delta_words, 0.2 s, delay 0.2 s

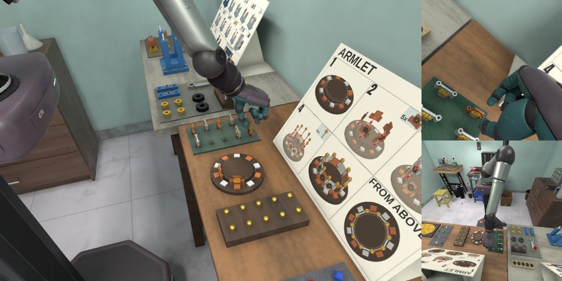R 83 471 637, 0 100 0, 96 1 29, 10, tips 15 29 124, 15 65 126, 6 43 74, -10 40 66, -21 39 60. Base. Camera 525, -4 64 77, 100 7 0

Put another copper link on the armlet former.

R right 2 down 2 away 7 cw 2 open 1t500500500i500500500m500500500r500500500l500500500 B500500500
